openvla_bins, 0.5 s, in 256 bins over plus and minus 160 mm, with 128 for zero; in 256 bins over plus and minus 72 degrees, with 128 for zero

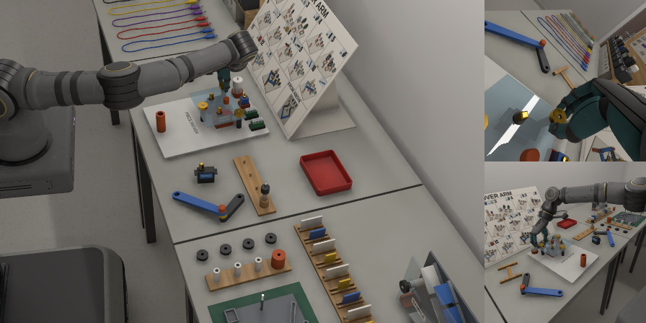R -47 -203 1715, -3 71 71, -24 -69 68, 18, tips 13 21 104, 18 53 105, 4 50 105. Camera 1134, 4 -71 -71

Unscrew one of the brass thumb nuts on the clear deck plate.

128 127 127 128 128 128 9 128 128 128 128 127 128 128 128 129
